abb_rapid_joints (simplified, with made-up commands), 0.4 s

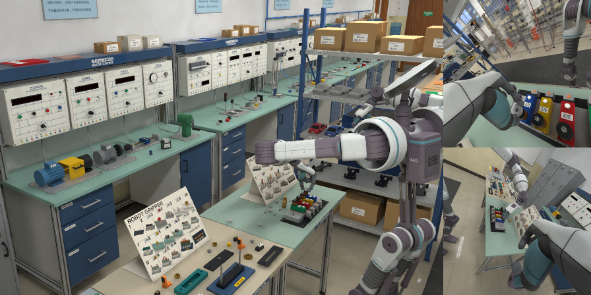R joints 108 74 -96 97 125 -72 -62, 597 -401 384, 0 0 -100, 17 99 0, 22, tips 24 29 133, 25 88 135, 9 54 92. L joints 86 43 -101 99 112 -53 -68, 554 68 111, 0 0 -100, 36 93 0, 2, tips 9 -41 153, 36 -72 155, 9 -55 88. Torso joints 559. Base. Camera -1104 1653 1169, 81 -49 -34, -52 -86 0
T_ROB_R: MoveAbsJ [107.8,73.8,-96.5,97.3,124.8,-71.9,-61.8], v10, fine, tool0;
T_ROB_R: g_MoveTo 21.6;
T_ROB_R: Set_thumb [24.5,29.1,132.9];
T_ROB_R: Set_index [25.1,87.6,134.6];
T_ROB_R: Set_middle [8.7,54.5,92.5];
T_ROB_L: MoveAbsJ [85.9,42.7,-101.2,99.4,112.4,-52.9,-68.3], v10, fine, tool0;
T_ROB_L: g_MoveTo 1.6;
T_ROB_L: Set_thumb [9.5,-41.1,152.6];
T_ROB_L: Set_index [36.0,-71.6,154.8];
T_ROB_L: Set_middle [9.1,-54.5,87.9];
Set_torso [558.5];
Set_base [0.0,0.0,0.0];

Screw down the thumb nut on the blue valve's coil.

T_ROB_R: g_MoveTo 21.9;
T_ROB_R: Set_thumb [24.5,29.0,132.8];
T_ROB_R: Set_index [25.0,87.6,134.5];
T_ROB_R: Set_middle [8.7,53.8,92.2];
T_ROB_L: MoveAbsJ [85.9,42.6,-101.2,99.3,112.4,-52.9,-68.4], v10, fine, tool0;
T_ROB_L: g_MoveTo 1.4;
T_ROB_L: Set_thumb [2.6,-40.5,152.7];
T_ROB_L: Set_index [41.9,-71.6,154.4];
T_ROB_L: Set_middle [9.1,-54.5,88.0];
Set_base [0.1,-0.1,0.0];
